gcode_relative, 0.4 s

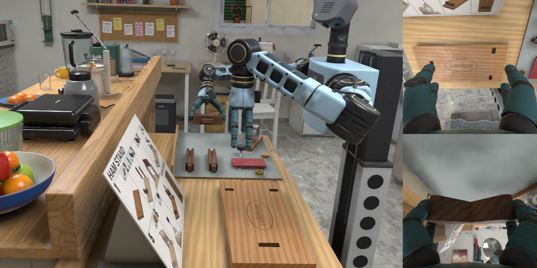R 488 -279 109, -3 65 -76, -100 -3 1, 112, tips 19 -70 127, 19 75 125, -19 73 127, -19 -69 128. L 412 363 246, 0 0 -100, 0 -100 0, 112, tips 19 66 131, 19 -66 131, -19 -66 131, -19 66 131. Base. Camera 516 1337 573, 0 -95 -32, -100 -1 3

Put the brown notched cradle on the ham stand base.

T1 G91 G1 X-0.4 Y1.9 Z0.7
T1 M100 (middle) 0.0 0.7 0.2
T1 M100 (ring) 0.0 2.1 -0.9
T2 G91 G1 X-0.4 Y2.2 Z-0.6 A-0.1 B0.0 C0.0 S111.7
M100 (base) -14.7 88.8 0.0
